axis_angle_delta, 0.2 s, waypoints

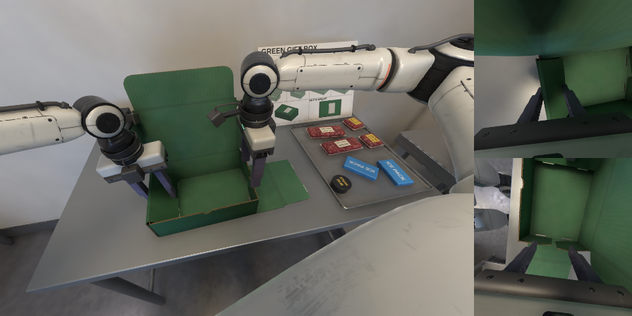R 413 -217 95, 0 0 -100, 98 -22 0, 80. L 477 23 50, -3 -11 -99, -21 -97 11, 47. Base. Head -27 47. Camera 141 -37 491, 61 -31 -73, -46 -89 0

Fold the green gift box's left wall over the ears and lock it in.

right position: -0.4 2.3 2.9; rotation: 0.52 -0.37 -0.77 6.6; gripper: 4.0
left position: 0.3 0.1 -1.7; rotation: 0.97 -0.25 -0.01 5.2; gripper: 4.5
base: 0.0 0.0 0.0
